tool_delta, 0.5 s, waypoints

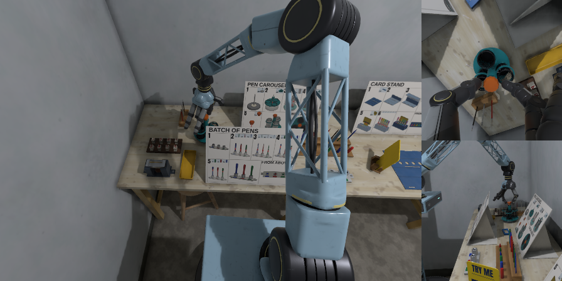R -28 729 695, 0 100 1, -55 0 -83, 43, tips 0 -34 176, 30 125 157, 0 32 178, -30 122 160. Camera 896, 0 81 59, 100 0 0

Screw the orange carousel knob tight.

R500500500500500500491t500507500i500500500m500495500r500502498
